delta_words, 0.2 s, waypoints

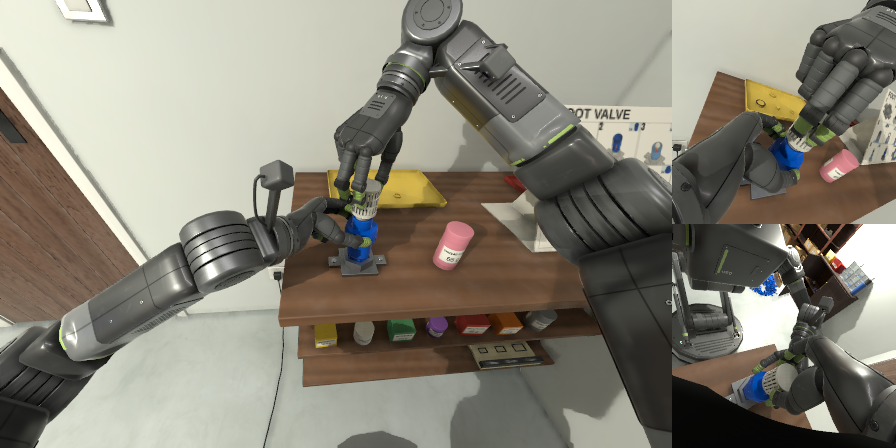R 55 181 302, 0 100 0, -72 0 -70, 34, tips 15 22 124, 24 70 125, 6 71 125, -10 43 56, -22 42 51. L 51 252 300, 90 42 11, 13 0 -99, 50, tips 15 -16 125, 24 -81 125, 7 -82 125, -10 -43 56, -22 -42 51. Base. Head -8 22. Camera 1183, 2 63 78, 100 -4 0

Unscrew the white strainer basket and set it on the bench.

R up 2 away 1 tipaway 0 close 15t502529491i498485496m500487495r500500500l500500500 L away 1 tipaway 0 close 15t502471493i498515498m500515497r499500501l501501501
